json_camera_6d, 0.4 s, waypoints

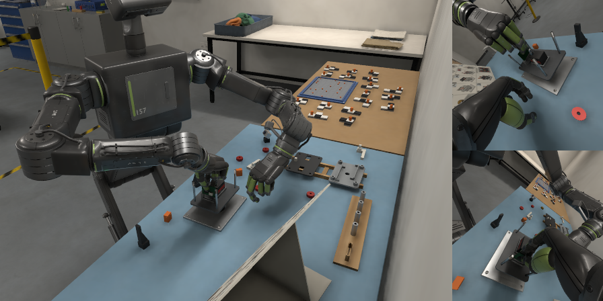R -50 100 966, 1 82 58, 52 -50 69, 0, tips 15 40 123, 24 50 125, 7 52 125, -10 43 56, -22 41 51. L 105 129 1008, 1 87 49, 85 -27 46, 30, tips 14 -24 125, 24 -69 125, 6 -69 125, -10 -40 66, -21 -39 59. Base. Camera 673, -2 -87 -50
{"right": {"position": [-0.050, 0.100, 0.966], "rotation": [-0.853, -0.292, 0.432, 0.521, -0.497, 0.693], "gripper": 0.000, "thumb": [0.015, 0.040, 0.123], "index": [0.024, 0.050, 0.125], "middle": [0.007, 0.052, 0.125], "ring": [-0.010, 0.043, 0.056], "little": [-0.022, 0.041, 0.051]}, "left": {"position": [0.105, 0.129, 1.008], "rotation": [-0.533, -0.412, 0.739, 0.846, -0.274, 0.457], "gripper": 0.030, "thumb": [0.014, -0.024, 0.125], "index": [0.024, -0.069, 0.125], "middle": [0.006, -0.069, 0.125], "ring": [-0.010, -0.040, 0.066], "little": [-0.021, -0.039, 0.059]}, "base": [0.000, 0.000, 0.000]}

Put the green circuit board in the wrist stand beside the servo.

{"right": {"position": [-0.050, 0.103, 0.968], "rotation": [-0.852, -0.296, 0.431, 0.523, -0.496, 0.693], "gripper": 0.000, "thumb": [0.023, 0.079, 0.099], "index": [0.016, 0.026, 0.111], "middle": [0.004, 0.035, 0.114], "ring": [-0.010, 0.042, 0.056], "little": [-0.021, 0.041, 0.051]}, "left": {"position": [0.105, 0.130, 1.008], "rotation": [-0.526, -0.411, 0.745, 0.851, -0.264, 0.455], "gripper": 0.030, "thumb": [0.015, -0.024, 0.125], "index": [0.024, -0.069, 0.125], "middle": [0.006, -0.070, 0.126], "ring": [-0.010, -0.040, 0.066], "little": [-0.021, -0.039, 0.059]}, "base": [0.000, 0.000, 0.000]}
